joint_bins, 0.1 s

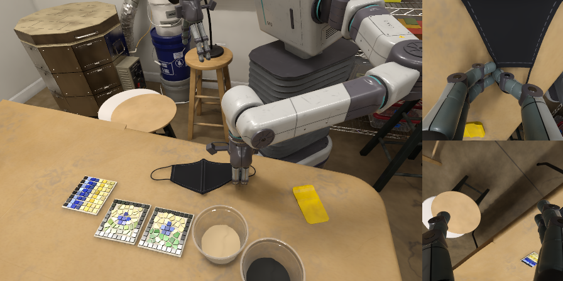R joints 124 13 -83 98 106 -98 -3, 563 57 963, 0 0 -100, 0 100 0, 126, tips 0 -75 146, 12 74 147, -12 74 147. L joints 100 67 -85 79 -93 86 -110, 637 449 761, 0 0 -100, -53 -85 0, 0, tips 0 8 147, 12 -3 148, -12 -3 148. Torso joints 109. Camera 883 789 1310, -32 -64 -70, -88 48 -5

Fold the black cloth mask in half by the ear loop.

128 128 128 128 128 128 128 255 128 128 128 128 128 128 128 128 128 132 127 130 128 127 132 129 0 128 128 128 128 128 128 128 128 128 128
